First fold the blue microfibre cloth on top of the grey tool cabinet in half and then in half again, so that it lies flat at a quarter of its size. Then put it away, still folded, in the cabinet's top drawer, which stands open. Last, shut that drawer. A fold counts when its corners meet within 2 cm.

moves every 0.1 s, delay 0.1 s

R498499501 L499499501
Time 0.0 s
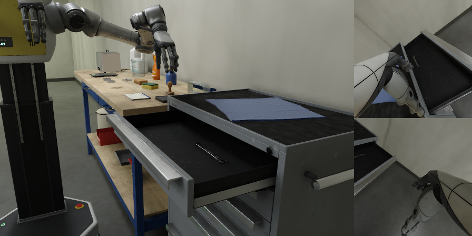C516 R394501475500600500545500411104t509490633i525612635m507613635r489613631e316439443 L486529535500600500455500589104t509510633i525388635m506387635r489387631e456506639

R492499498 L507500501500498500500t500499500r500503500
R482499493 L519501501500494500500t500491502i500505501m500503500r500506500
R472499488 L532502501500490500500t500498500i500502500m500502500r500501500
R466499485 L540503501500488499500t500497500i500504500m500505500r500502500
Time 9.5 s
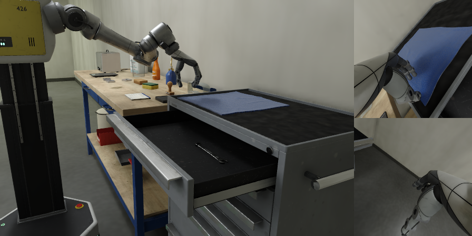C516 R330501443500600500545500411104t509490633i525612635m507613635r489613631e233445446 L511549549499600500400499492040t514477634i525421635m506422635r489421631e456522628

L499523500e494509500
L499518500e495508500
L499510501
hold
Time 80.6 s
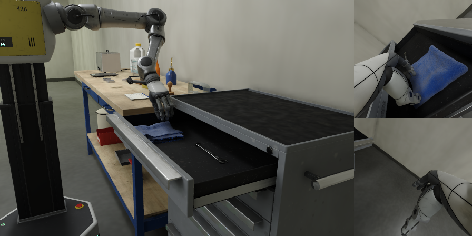C516 R330501443500600500545500411104t509490633i525612635m507613635r489613631e233445447 L485576522519598490458517589050t513482634i525416635m506416636r488416631e471480621

L501499502
L499498501500500499500
hold
L499499501
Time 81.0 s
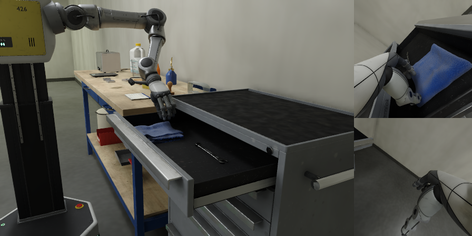C516 R330501443500600500545500411104t509490633i525612635m507613635r489613631e233445446 L487576523522597489459519589050t513482634i525416635m506416636r488416631e470480622

L499500501
L500506501500499500500
L500511501
L500510501
L499506501
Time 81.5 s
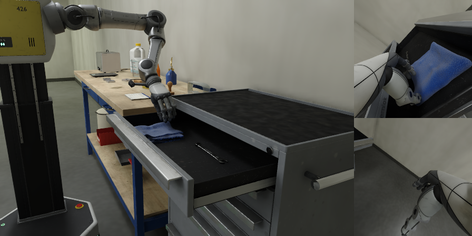C516 R330501443500600500545500411104t509490633i525612635m507613635r489613631e233445446 L487579523522597489458519589050t513482634i525416635m506416636r488416631e470483622

L499503501
hold
L500499498
L501498495
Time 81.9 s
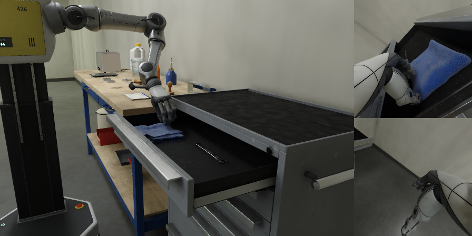C516 R330501443500600500545500411104t509490633i525612635m507613635r489613631e233445446 L487581523522597489458519589050t513482634i525416635m506416636r488416631e470485623

L502498493
L501499494
L500499496
hold
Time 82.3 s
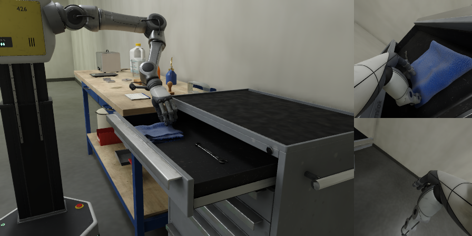C516 R330501443500600500545500411104t509490633i525612635m507613635r489613631e233445446 L488581521522597489458519589050t513482634i525416635m506416636r488416631e471487621

hold
hold
L502499495e502503494
L505499488499500499500e503506491
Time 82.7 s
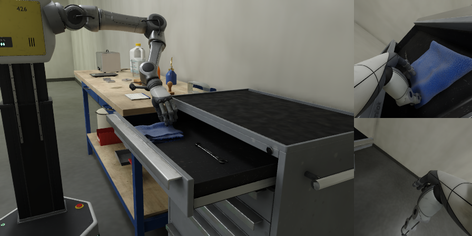C516 R330501443500600500545500411104t509490633i525612635m507613635r489613631e233445446 L488581520522597489458519589050t513482634i525416635m506416636r488416631e471487621

L507499483e504508487
L508499481
L509498479
L510498478
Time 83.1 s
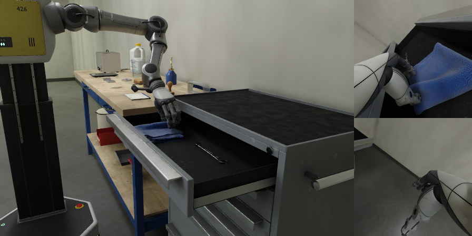C516 R330501443500600500545500411104t509490633i525612635m507613635r489613631e233445446 L492581512522597489458520589050t513482634i525416635m506416636r488416631e472490616

L510498478
L510498478
L509498479
L509498479
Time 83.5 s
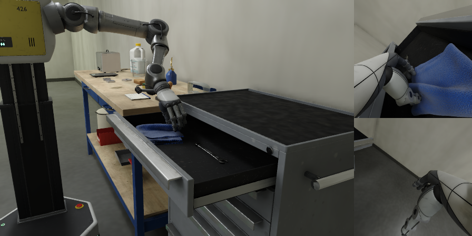C516 R330501443500600500545500411104t509490633i525612635m507613635r489613631e233445446 L497581503522597489458520589050t513482634i525416635m506416636r488416631e474493609

L510497479
L509496480
L506491485
L504485490
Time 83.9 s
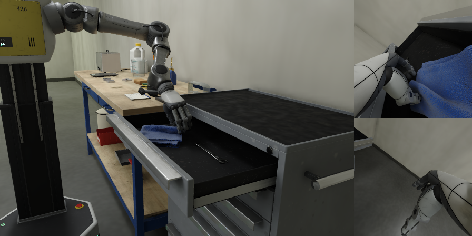C516 R330501443500600500545500411104t509490633i525612635m507613635r489613631e233445446 L502580494522597489458520589050t513482634i525416635m506416636r488416631e475496602

L501484495
L500487498
L500492499
hold
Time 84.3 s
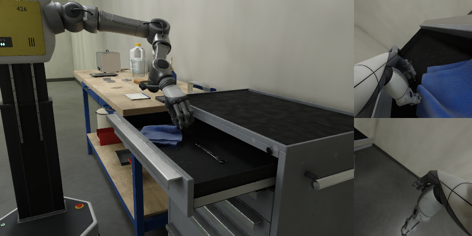C516 R330501443500600500545500411104t509490633i525612635m507613635r489613631e233445447 L503574492523597488458520589050t513482634i525416635m506416636r488416631e477493600

hold
hold
L496491507
L492484514
L487482521e500477514
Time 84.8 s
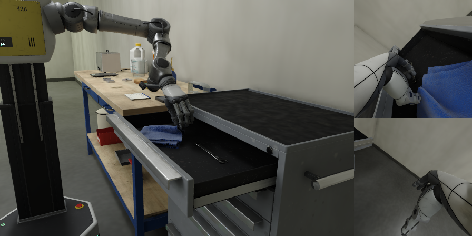C516 R330501443500600500545500411104t509490633i525612635m507613635r489613631e233445447 L503573492522597488458520589050t513482634i525416635m506416636r488416631e477492601

L483485526
L481489530
L481491531
L482493528
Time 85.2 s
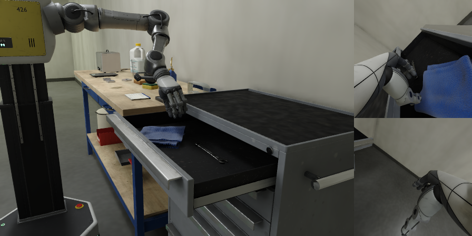C516 R330501443500600500545500411104t509490633i525612635m507613635r489613631e233445447 L496567502523597488458521589050t513482634i525416635m506416636r488416631e475482609

L484494524
L487495520
L490496515
L493498509
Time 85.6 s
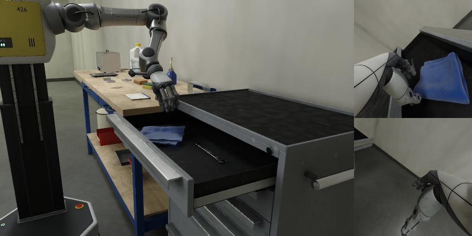C516 R330501443500600500545500411104t509490633i525612635m507613635r489613631e233445447 L489565513523597488458521588050t513482634i525416635m506416636r488416631e473475616

hold
L499499501
hold
Lt500501500i500498500m500498500r500498500
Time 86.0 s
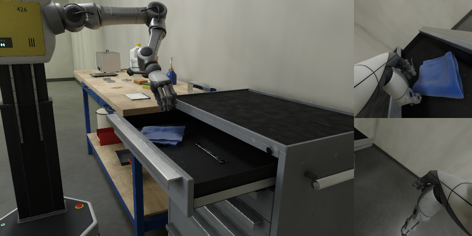C516 R330501443500600500545500411104t509490633i525612635m507613635r489613631e233445447 L488564515523597488458520589050t513482634i525416635m506416636r488416631e472473617

L501500498501503500500t500502500
L503502494502505500500t500501500
L504504491503507500500t499504500i500496500m500496500r500496500
L504504489503508500500t500501500i500499500m500499500r500499500
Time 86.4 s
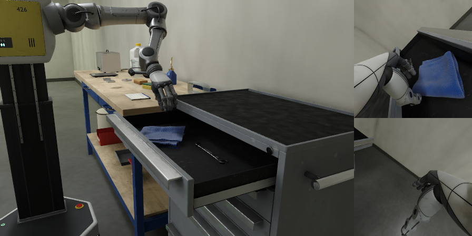C516 R330501443500600500545500411104t509490633i525612635m507613635r489613631e233445447 L489565513522597489463518591053t513484634i525415635m506414636r488414631e473474616

L505504487503509500500t499504500i500496500m500496500r500496500
L506505486504509499500t500501500i500499500m500499500r500499500
L506506486504510499500t499505500i500496500m500496500r500496500
L505506486504510500500t500501500i500499500m500499500r500499500
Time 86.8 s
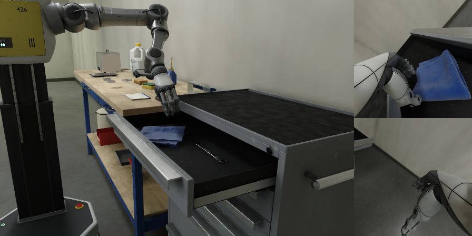C516 R330501443500600500545500411104t509490633i525612635m507613635r489613631e233445447 L492568508521597492474514595059t512487634i525411635m506411636r488411631e475476612

L506505487504510500500t499504500i500496500m500496500r500496500
L506505487504509499500t500501500i500499500m500499500r500499500
L505506490503508499500t499505500i500495500m500496500r500495500
L504506493502506500500t499507500i500493500m500493500r500493500
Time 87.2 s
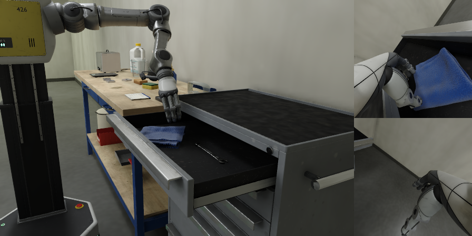C516 R330501443500600500545500411104t509490633i525612635m507613635r489613631e233445447 L495571502520598495488508599065t512490634i525408635m506408636r488408631e477477605

L503507497t498510500i500490500m500490500r500490500
L502508500m500492500
L501508502500500499500i500496500
L501507501
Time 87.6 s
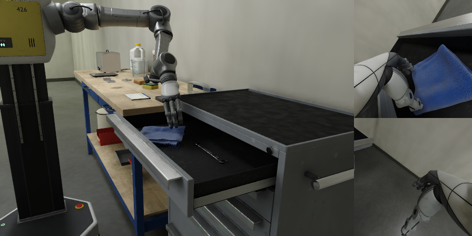C516 R330501443500600500545500411104t509490633i525612635m507613635r489613631e233445447 L497575500519598496494506600084t510499634i525399636m506399636r488398631e478479601

L500504501
hold
hold
hold
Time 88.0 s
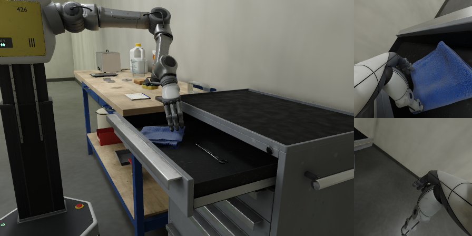C516 R330501443500600500545500411104t509490633i525612635m507613635r489613631e233445447 L497577500520598496494506600087t510500634i525398636m506398636r488397631e478481601

L498506501
L498512501499499500500
L499512500
L499508500
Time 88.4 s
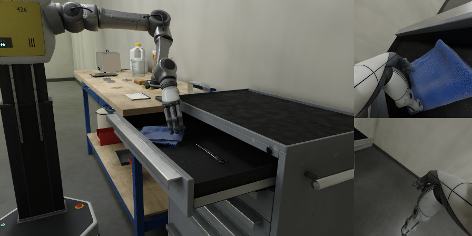C516 R330501443500600500545500411104t509490633i525612635m507613635r489613631e233445447 L497580500520598495493506600087t510500634i525398636m506398636r488397631e477484601

L498503497
L497499494
L497498493
L498500493
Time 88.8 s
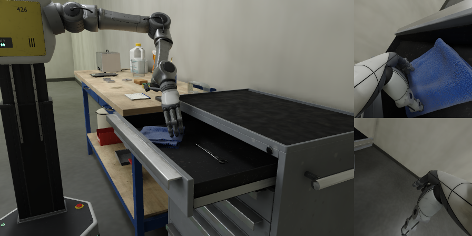C516 R330501443500600500545500411104t509490633i525612635m507613635r489613631e233445447 L497582498520598495493506600087t510500634i525398636m506398636r488397631e478487599

L499503496
L499506499
L499504501t500501500
Lt500498500i500502500m500501500r500502500
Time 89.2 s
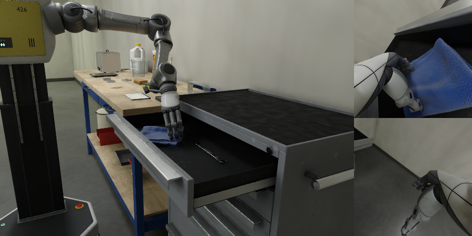C516 R330501443500600500545500411104t509490633i525612635m507613635r489613631e233445447 L497584497520598495493506600087t510500634i525398636m506398636r488397631e478488598

L498500500500502500500t500499500i500501500m500500499r500501500
L497500499500504500500t500501500i500498500m500498500r500498500
L497499498500504500500t499504500i500495500m500495500r500494500
L497499498500504500500t500502499i500497500m500498500r500497500
